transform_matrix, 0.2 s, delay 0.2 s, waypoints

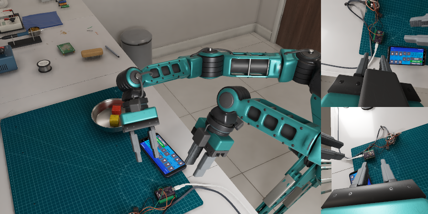R 619 -199 87, 11 70 -71, 99 -15 0, 36. L 524 -110 86, 44 0 -90, 0 -100 -1, 34. Camera 837 321 726, -34 -69 -64, -89 45 -1
right matrix: 0.107 0.988 0.108 0.619 0.700 -0.151 0.698 -0.199 0.706 0.001 -0.708 0.087; gripper: 0.036
left matrix: 0.899 -0.004 0.437 0.524 -0.006 -1.000 0.003 -0.110 0.437 -0.006 -0.899 0.086; gripper: 0.034

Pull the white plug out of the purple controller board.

right matrix: -0.037 0.999 -0.035 0.606 0.705 0.051 0.707 -0.176 0.708 0.001 -0.706 0.081
left matrix: 0.887 -0.002 0.462 0.536 -0.001 -1.000 -0.003 -0.115 0.462 0.003 -0.887 0.080
